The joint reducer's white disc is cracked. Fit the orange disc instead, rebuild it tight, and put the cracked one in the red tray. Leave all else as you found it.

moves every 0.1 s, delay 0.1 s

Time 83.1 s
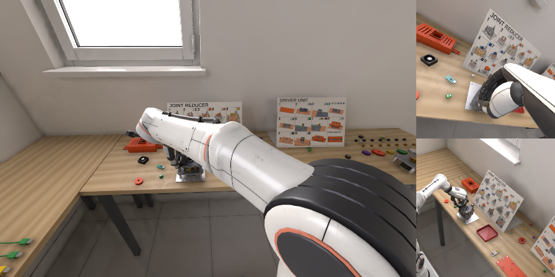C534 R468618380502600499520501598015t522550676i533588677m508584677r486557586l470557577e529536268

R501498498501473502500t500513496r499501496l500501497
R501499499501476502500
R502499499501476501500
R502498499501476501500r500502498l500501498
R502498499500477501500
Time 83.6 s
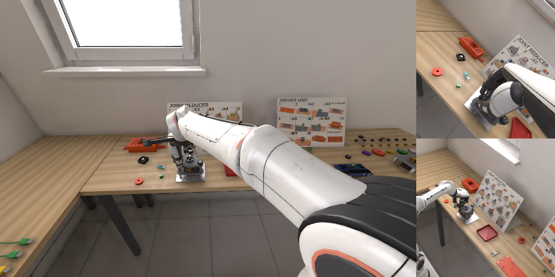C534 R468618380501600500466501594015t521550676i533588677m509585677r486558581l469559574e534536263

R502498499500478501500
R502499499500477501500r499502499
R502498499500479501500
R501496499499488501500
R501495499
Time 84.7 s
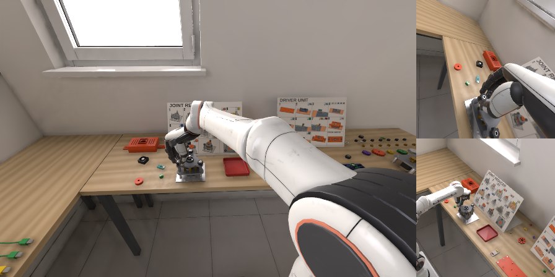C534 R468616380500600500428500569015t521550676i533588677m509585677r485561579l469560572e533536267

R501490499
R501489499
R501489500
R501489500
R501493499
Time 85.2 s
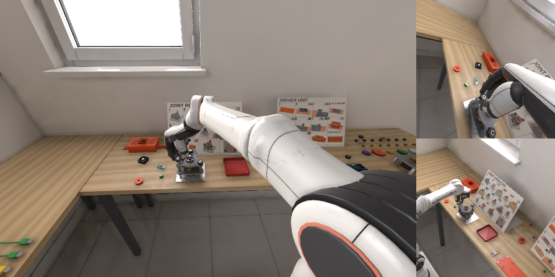C534 R468612380500600500428500569015t521550676i533588677m509585677r485561579l469560572e533536266

hold
hold
hold
hold
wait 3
R517498504500503500500
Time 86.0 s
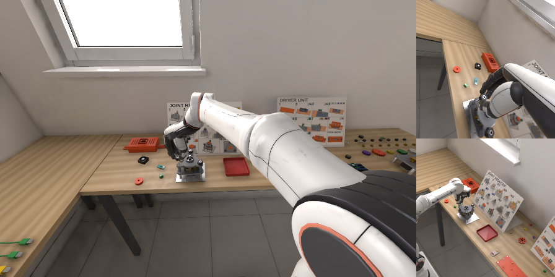C534 R468610380500600500428500569015t521550676i533588677m509585677r485561579l469560572e533536266

R535497509500507500500
R546497512500509501500
R552499513500510500500
R554500514500511499500
R554499514500511499500
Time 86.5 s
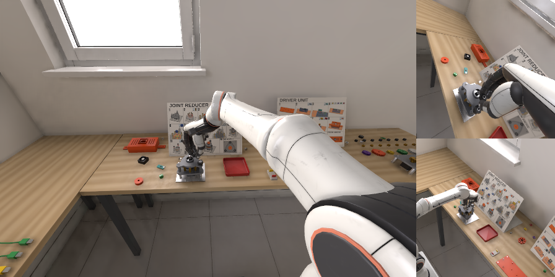C534 R489610385499600500438500579015t521550676i533588677m509585677r485561579l469560572e535536263

R554499514500510499500
R553499513500510499500
R554500514500511499500t502512497i499492498m500491497
R553500514500511498500
R552500513500510498500
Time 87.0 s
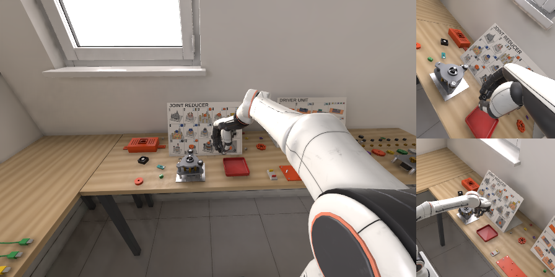C534 R518610393498600500455500590015t521549676i534587677m509584677r485561579l469560572e536536263

R554499513500511499500
R553499513500511499500
R552500514500510498500
R553500514501510498500
R554500514501511498500
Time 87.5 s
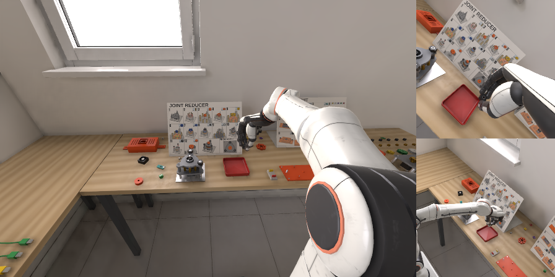C534 R546610400499600499474500597015t521549676i534586677m509584677r485561579l469560572e538536269

R554499513500511499500
R553500513500511499500
R551503513501511498500
R547509512501510498500
R531527508
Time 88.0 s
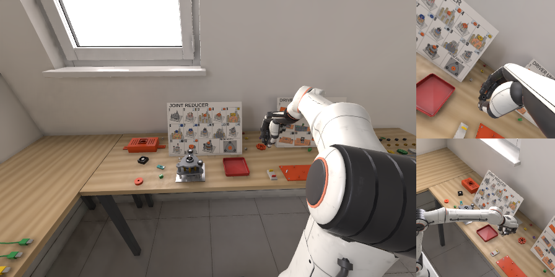C534 R575611407499600500494500600015t521549676i534586677m509583677r485561579l469560572e543538279

R515544504500502499500
R504549501t500514495i499494498m500494497
R500545500
R499537499
R499529499
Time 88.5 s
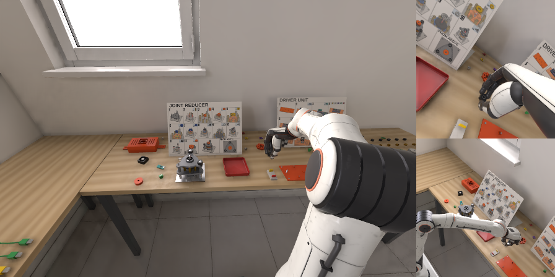C534 R581633409499600499497501600015t521549676i534587677m509584677r485561579l469560572e547540286

R499517499
R499511499
R500506499
R500505499
R500502499
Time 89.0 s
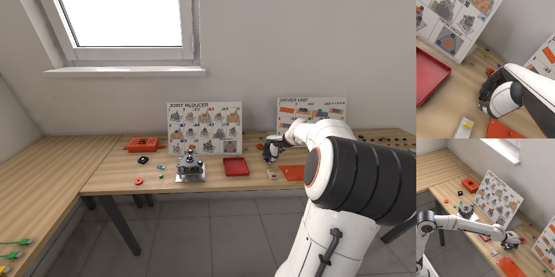C534 R581641409500600500497500600015t521549676i534587677m509584677r485561579l469560572e548541288

Rt502513497m499493497
hold
hold
Rt501506498i499497499m500496498
Rt500500499i500499500m501500500
Rt500499500i500501500m501501500
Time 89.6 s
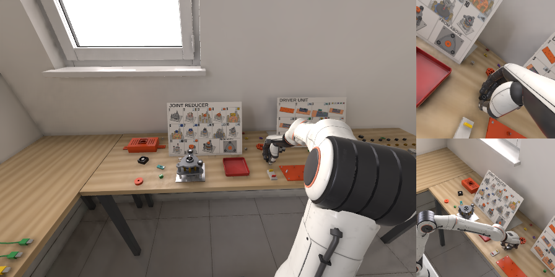C534 R581641409500600500498500600015t521549676i534587678m508584677r485561579l469560572e548541288

Rt500498500i500502500m500502500
Rt500498500i500503500m500502500
Rt500496500i500503500m500503500
Rt500491501i500507500m500508500r500498505l501498505
Rt500489501i500508500m500509500l500498504
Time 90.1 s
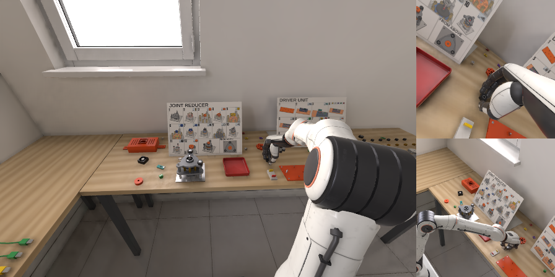C534 R581641409500600500498500600019t521548675i534589677m509587677r485561579l469560572e548541288

Rt501488502i499508501m500509501r500498510l501497508
Rt501489502i499503501m500502501r500498507l500499505
R500499499t501493501i500500501m500499500r500499509l501498508
R500494498t500501501m500499500r500499505
R501488499t500510499i500497499m500497499r500500501l501500501
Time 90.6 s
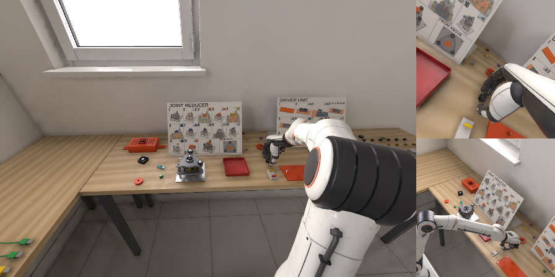C534 R581641409500600500497500600039t522537677i533598678m509596678r486557591l469556581e548541288

R501482499t501516497i499495498m500495498r500500496l501501496
R500475499t500499500i500498500m500499500r500500501l501500501
R499464500r500500502l500500502
R499455500
R499449499l500500501
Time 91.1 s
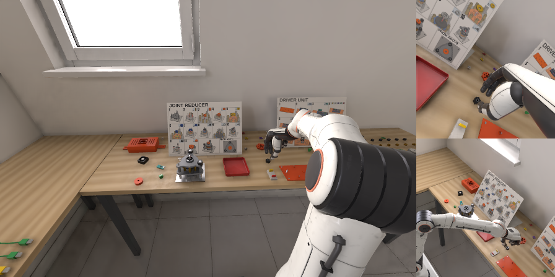C534 R582629409500600500498500600030t522542676i534594678m509593677r486557593l470555584e547540285

R489455498500501500500
R471468497500504500500t500499500
R456483496500506500500
R449492495500506500500
R447498495500507500500
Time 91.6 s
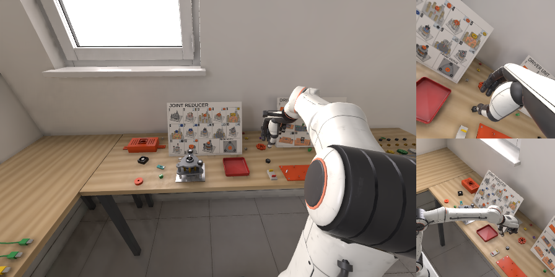C534 R571610408500600500503500600034t521539677i534594678m509594678r486557594l469555585e542537278

R447500495500507500500
R446499495499507501500
R447499495499507501500
R448500495500507501500
R447500494500507501500
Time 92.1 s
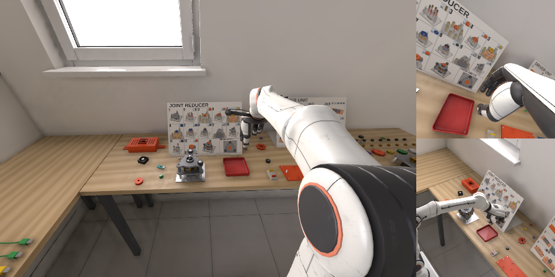C534 R542609406501600500518500598034t521539677i534594678m509594678r486557594l469555585e536536270

R446499494500508501500
R447500495499508501500
R448500495499507501500
R448500495500507501500
R448500494499507501500
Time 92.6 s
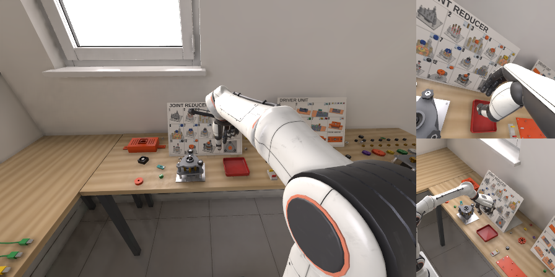C534 R513609404500600500533500595034t521539677i534594678m509594678r486557594l469555585e533536271

R449500495499507500500
R451500495499506500500
R456500495499505501500
R466502496499505501500
R477507497500503501500
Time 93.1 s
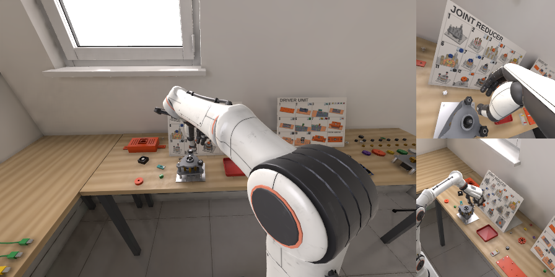C534 R486609401501600500545499589034t521539677i534594678m509594678r486557594l469555585e525538280

R489507499500501501500
R497503499
hold
hold
hold
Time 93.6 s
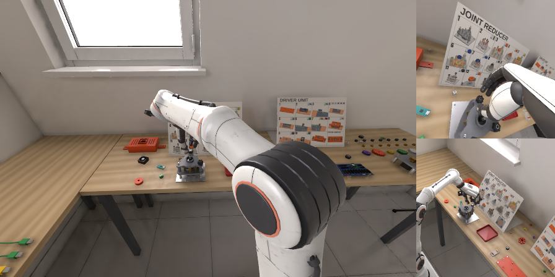C534 R478612401500600500548500588034t521539677i534594678m509594678r486557594l469555585e522539282

hold
hold
hold
R500504500
R500510500
R500511499
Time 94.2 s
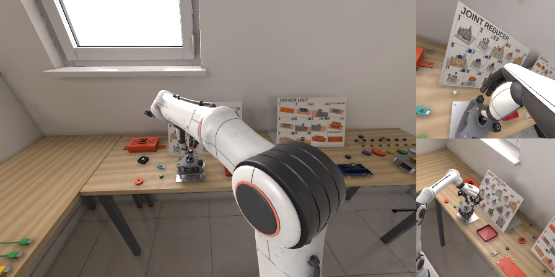C534 R478613401500600500548500588034t521539677i534594678m509594678r486557594l469555585e522540283

R500508499
R500504499
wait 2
Rt500503500i500497500m500497500
Rt500505500i500494500m500495500
Rt500505500
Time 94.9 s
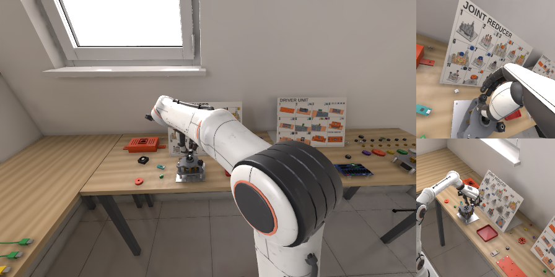C534 R478616401500600500548500588033t521539677i534594678m509593678r486557594l469555585e521540283

Rt500504500i500494500m500495500
Rt500504500i500494500m500501500
Rt500504500i500499500m500501500
Rt500504500
Rt500504500
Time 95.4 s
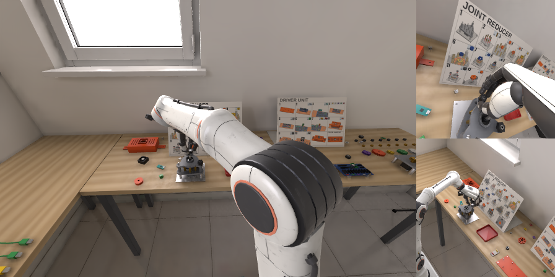C534 R478616401500600500548500588021t522547677i534588679m509591678r486557594l469555585e521540283

Rt500504500
Rt499504500
Rt500502499i499496499m500497499
Rt501508497i499492498m500494498r500500497l501501497
Rt501514495i498490497m500492497r500500496l501501496
Rt501515495i499490497r500500496
R501499499500497500500m500493497r500500496l501501496
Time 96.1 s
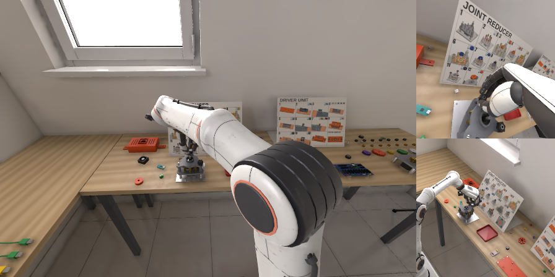C534 R478616401500600500548500588016t522551676i534587678m509589678r486557591l470556582e521540283

R501498499500483500500t501512497i499492498m500494498r500500496
R501498499500467500500t501509497i498493498m500495498r500501496l501501497
R502498499500463501500t502510497r500501496l500501497
R502498499501469501500t502512496i498493498m499494498r500501496l500501497
R502498499501474502500t502514496i499492498r500501496l500501497
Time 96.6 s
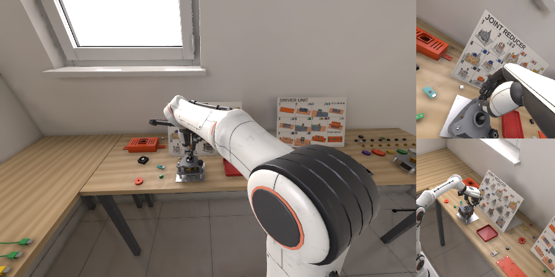C534 R478617401501600499510501600016t521551676i534587678m509589677r486558585l470558577e526538278

R502498499501475502500t501515495i499491497m500494498r500501496l500501497
R502496500501481501500l500501497
R501494500501491501500r499502498
R500493500
hold
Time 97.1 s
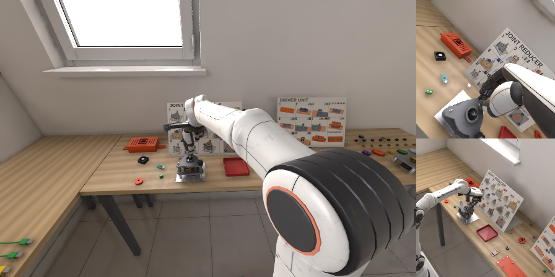C534 R479616401501600499471501596015t522551676i534586678m509588678r486559580l469560572e530537276

hold
hold
R501497500
R501500500
Rt502511497i499496499
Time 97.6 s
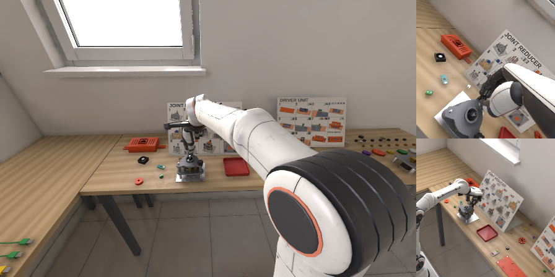C534 R478615401500600500472500596009t521554675i533583677m509586677r485560580l469560572e530537276

Rt501503499m500498499r500501501l501499501
Rr500500501l501499502
Rt501503499m500498499r500500501
hold
Rt500498501i500502501m499500500r500499502l501499502
Rt500487502i500509501m500505500r500499502l500499502
Rt500481503i501513501m500508501r500498509l501498506
Rt500479503i501512501m500508501r500499506l500499505
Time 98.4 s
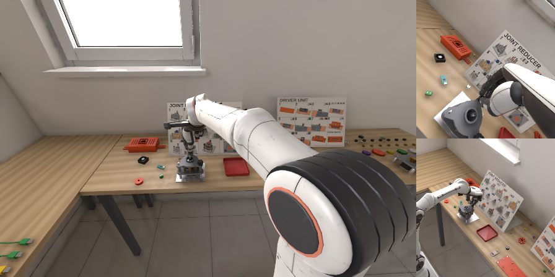C534 R478615401500600501472499596005t522558673i533583677m509586676r486559583l469558575e530537276

Rt499480503m500504501
Rt500493501r500500503l500500502
Rt500498500l500500502
R501501498500502500500t500498501r500500503l501500502
R500501498499511500500r500500502l501500502
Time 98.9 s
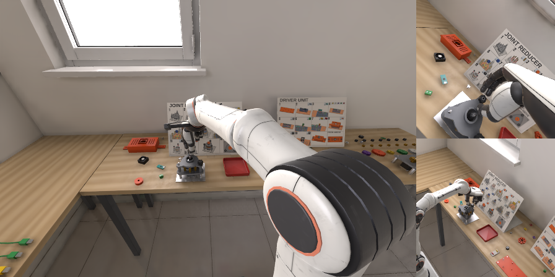C534 R478616401500600500472500596034t521539676i534595678m509594678r486558591l469556581e530537276

R499501498499520500500r500499502l501500502
R499501498500525500500l500499502
R499501498500529500500t503495501
R499500498500534499500i500499500
R499501499500537499500t502494501
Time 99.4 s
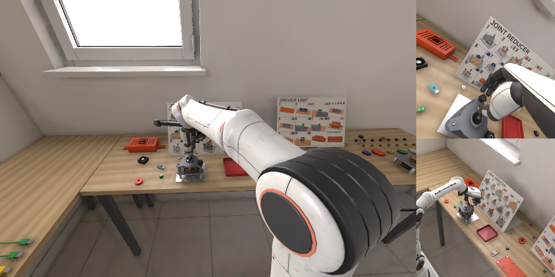C534 R478616401499600499509501600032t521541676i534595678m509594678r486557594l469556584e527538277

R499501500500542499500l501500500
R499501500499541499500
R499500500499524498500t499502500
R501500500499507498500
R502499499
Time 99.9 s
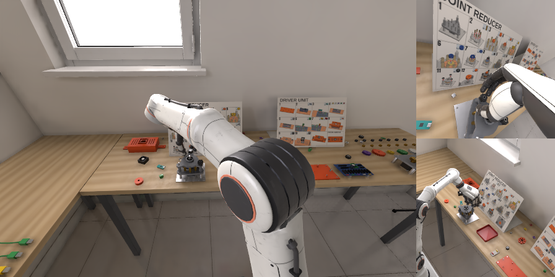C534 R478616401499600501568500573037t522536677i534594678m509594678r486557594l470556584e517542288

hold
Rt500505499i500497500m500497500
Rt500507499i500495500m500495500
Rt500506500i500495500
Rt500504500i500495500m500495500
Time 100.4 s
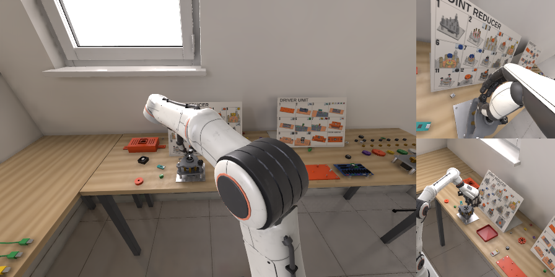C534 R478616401500600500569500573026t522543676i534590678m509591678r486557594l470556584e516543289

Rt500503500i500499500m501500500
Rt500504500m500501500
Rt500504500i500501500
Rt500504500
Rt499504500
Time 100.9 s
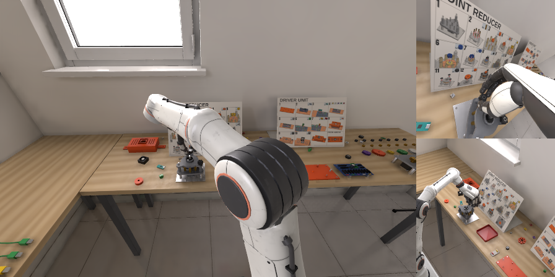C534 R478616401500600500569500573020t522549677i534590678m509591678r486557594l470556584e516543289

Rt499504500
R501499499500496500500t500502499i499497499m500498499
R501499499500479500500t501508497i499494498m500495498r500501497l500500498
R502498499501463501500t502513495i498491497m500492497r500500496l501500496
R503497499501461501500t502514496i499491498r500500496
R502497499501464501500t501514496i499492498r500500496l501501496
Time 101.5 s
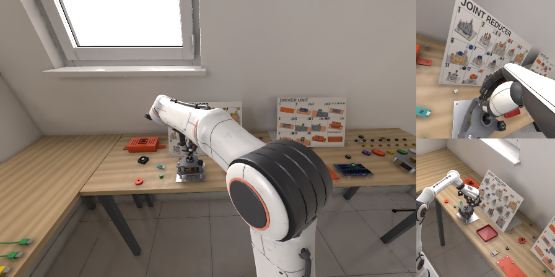C534 R478617401501600499544501590016t522551676i534588678m509589677r486557591l470556582e522540283

R502497499501466501500r500500496l501501496
R502497499502469502500r500501496
R502497500502473502500t501514495r500501496l500501497
R502497500501475501500r500501496l500501497
R502497500501476501500
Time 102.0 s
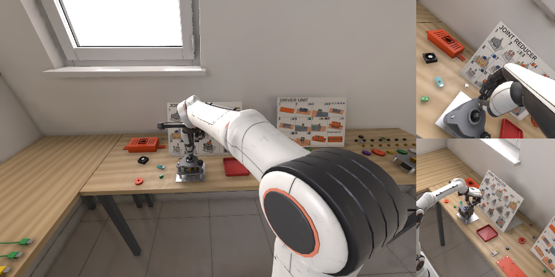C534 R478617401501600499483501598015t522551676i534587678m509589677r486558585l470557577e529537276

R502497501501476501500r499501496l500501497
R502497501500476501500
R502497501500476501500
R501497501500476502500r500502499l500501499
R501495501500483502500
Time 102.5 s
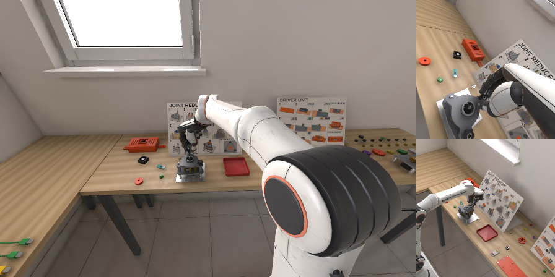C534 R479617401502600500439501579015t522551676i534587678m509588677r486559580l469559573e530538280

R501493500500492501500
hold
R500493500
hold
hold
hold
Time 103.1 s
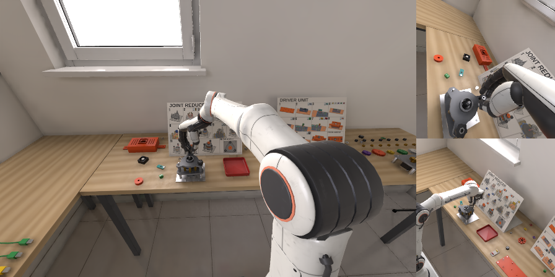C534 R479616401500600500427500568015t523551676i534587678m509588677r486560580l469559572e530539283

R501497500
R501499500
R501500500
hold
Rt499515495i499495498m500496499r499501499
hold
Rt499512496i499496499m500497499
Rt500504499i500499500m500499499r501500500
Rt500499500i500501500m500501500
Rt500499500i500501500
Rt500499500i500502500m500502500
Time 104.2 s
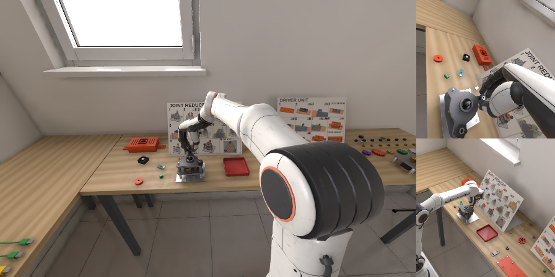C534 R479616401500600500427500569018t523549677i534588678m509588677r486561580l469559572e530539283

Rt500498500i500503500m500503500
Rt499493500i500506500m500506500r499499502l500499502
Rt499490499
Rt499493500m500502501r500497508l501497507
Rr500498506l501498504
R500499499500502500500l501498508
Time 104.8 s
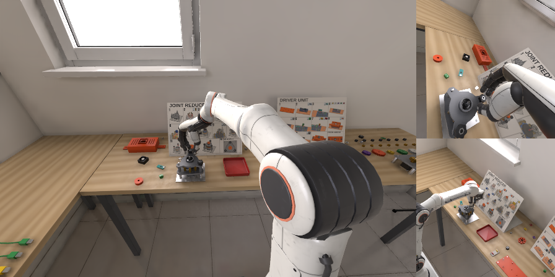C534 R479616401500600500427500569034t522539676i534594678m509594677r486559583l469558575e530539283

R500499499500511500500r500500503
R500499498500520500500m500501500r500500503l501499506
R500498498500524500500r500500503l501500503
R499498498500525500500r500500503
R499498498501524500500r500500503
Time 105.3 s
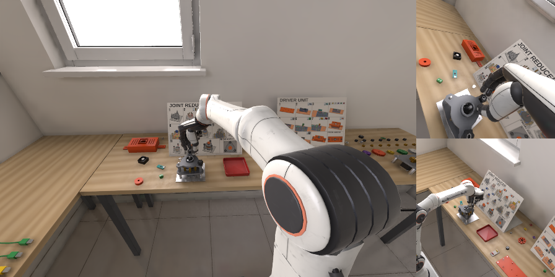C534 R479617401500600499448501585034t522539677i534594678m509594678r486558590l470555584e530538279

R499499498501524500500r500500503
R499499499500524500500t501500500
R498500498500525499500
R497500498500529499500t506499501
R498500498500532499500t505496501
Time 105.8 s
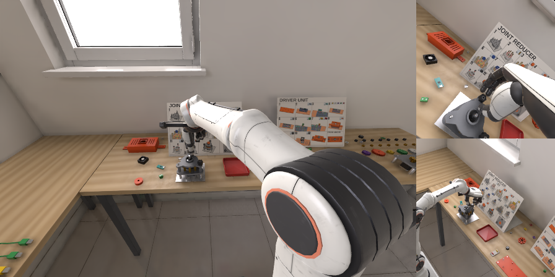C534 R479616401499600500492500600031t519542676i534594678m509594678r486557594l470556585e529537276

R498500499500534499500
R499501500499538499500t502496501
R499501500499542499500t500498501
R499500500499533498500t498500500
R499500499499516498500
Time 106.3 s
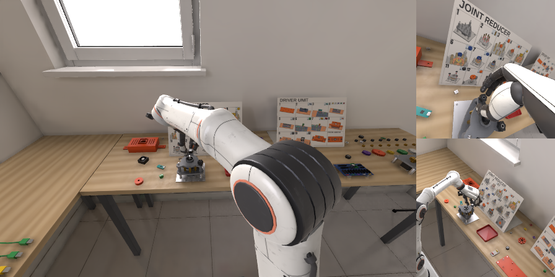C534 R478616401498600500558501582036t523537677i534594678m509595678r486557594l470556585e520541285

Rt498501499
hold
R501499499500500500500
hold
hold
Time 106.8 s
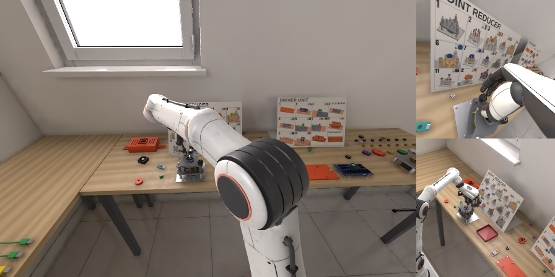C534 R478616401500600500569500572035t521538676i534594678m509595678r486557594l470556585e516543289

Rt500504500i499496500m500495500
hold
Rt500504500i500496500m500495500
Rt500504500i500496500m500495500
Ri500496500m500499499
Rt500503500i500501500m500500499
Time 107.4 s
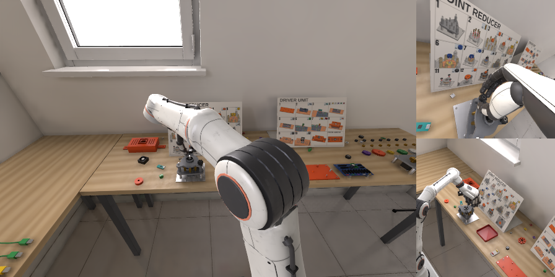C534 R478616401500600500569500572024t521544676i534589678m509589679r486557594l470556585e516543289

Rt500503500
Rt500504500
hold
Rt500504500
hold
Rt500503500
Rt500501500i500499500
Rt500505498i499497499m500497499r500500497l500500497
Rm500496499r500500496l501500496
